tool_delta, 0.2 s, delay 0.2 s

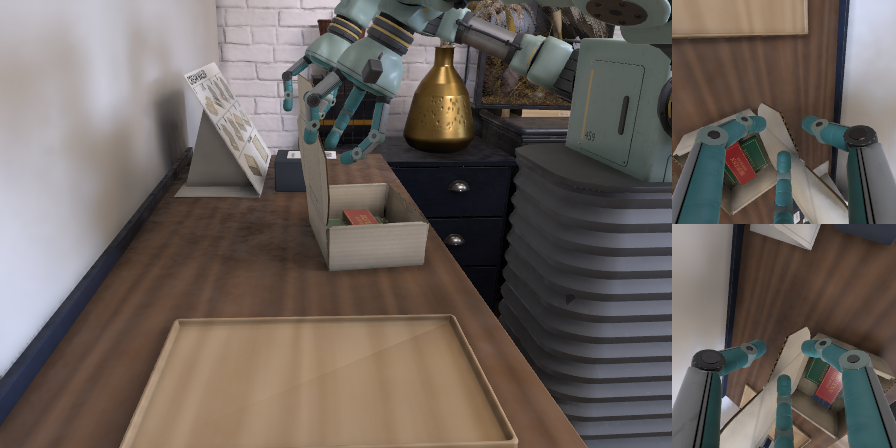R -58 159 1066, -45 88 -15, 89 43 -13, 47, tips 0 -31 147, 27 16 147, -27 16 147. L -5 159 781, -47 88 -1, -79 -43 -44, 47, tips 0 32 146, 27 -16 147, -27 -16 146. Base. Camera 370, 0 34 94, 100 -1 0

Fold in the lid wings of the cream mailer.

R504523534500500520501t500500500i500500500m500500500 L504477534500500480501t500500500i500500501m500500500 B500500500
